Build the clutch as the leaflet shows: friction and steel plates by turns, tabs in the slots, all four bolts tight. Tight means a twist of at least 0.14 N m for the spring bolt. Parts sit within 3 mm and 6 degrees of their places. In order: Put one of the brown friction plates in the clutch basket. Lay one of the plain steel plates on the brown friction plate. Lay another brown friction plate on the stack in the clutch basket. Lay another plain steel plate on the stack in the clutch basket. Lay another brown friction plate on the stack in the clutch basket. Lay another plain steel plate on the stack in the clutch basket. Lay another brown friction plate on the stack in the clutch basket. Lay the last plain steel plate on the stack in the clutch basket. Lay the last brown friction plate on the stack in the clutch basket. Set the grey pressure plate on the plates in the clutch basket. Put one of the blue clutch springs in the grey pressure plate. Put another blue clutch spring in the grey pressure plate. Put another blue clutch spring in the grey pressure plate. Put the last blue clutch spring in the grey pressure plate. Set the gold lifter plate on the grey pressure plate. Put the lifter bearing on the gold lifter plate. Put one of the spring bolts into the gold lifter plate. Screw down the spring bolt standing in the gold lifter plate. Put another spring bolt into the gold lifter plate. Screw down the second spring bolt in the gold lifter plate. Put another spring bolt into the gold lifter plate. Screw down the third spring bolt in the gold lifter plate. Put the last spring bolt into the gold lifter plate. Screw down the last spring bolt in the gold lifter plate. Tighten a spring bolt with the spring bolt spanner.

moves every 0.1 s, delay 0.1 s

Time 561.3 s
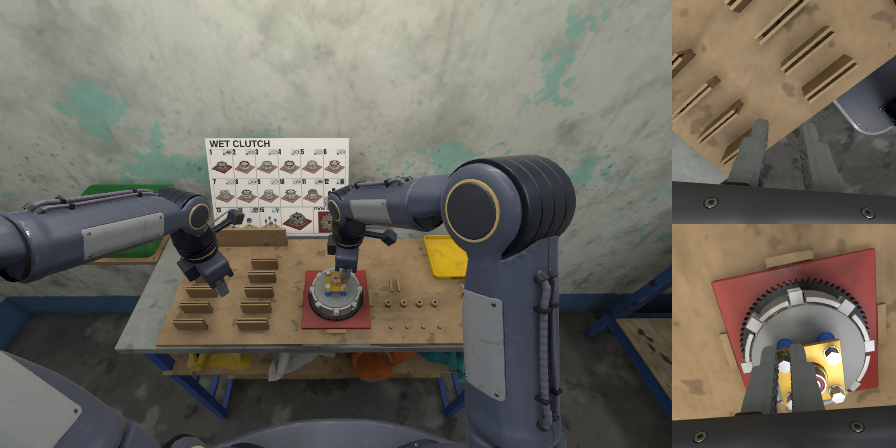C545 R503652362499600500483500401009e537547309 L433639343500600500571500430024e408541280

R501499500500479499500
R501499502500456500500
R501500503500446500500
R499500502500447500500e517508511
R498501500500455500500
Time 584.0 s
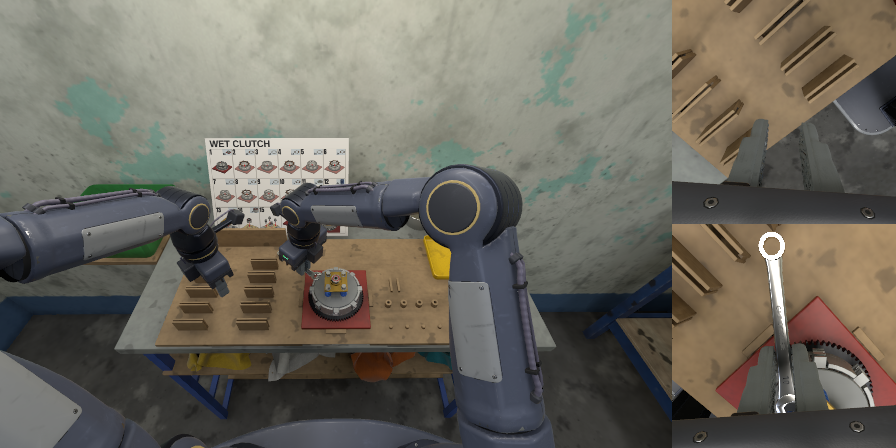C545 R476653366492599507564500577012e536557320 L433639343500600500571500430024e408541280

R513500513500520500500
R512500512501519500500
R512500512501519500500
R511500511500517500500
R510501505500512500500
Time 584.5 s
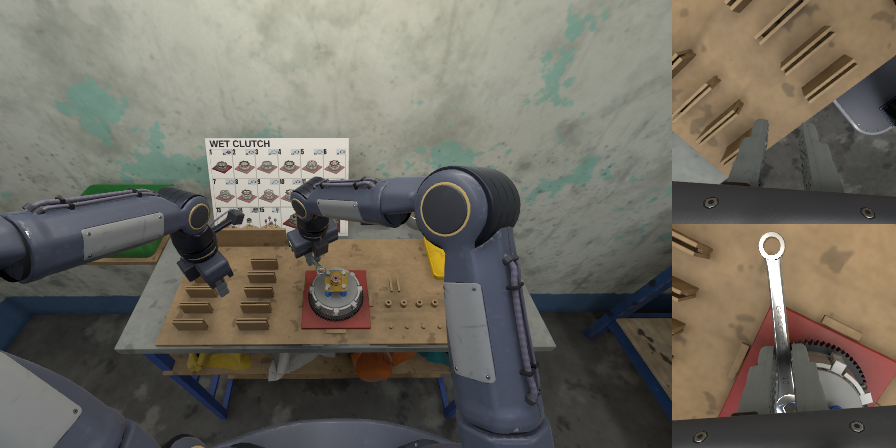C545 R481653373494599510585500552012e535557319 L433639343500600500571500430024e408541280

R509501500500507500500
hold
R502499498500501500500
hold
R501499499
hold
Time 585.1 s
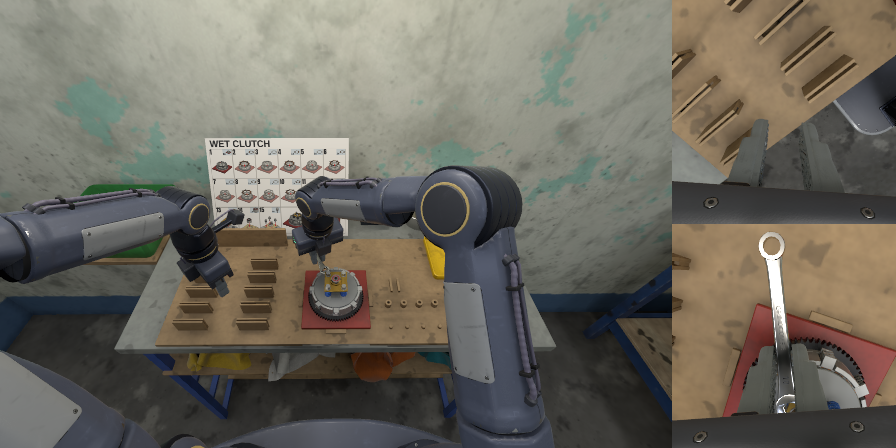C545 R484654374496599510591500541012e535556319 L433639343500600500571500430024e408541280

hold
R502499497
R504499496
R506499494
R506499494
hold
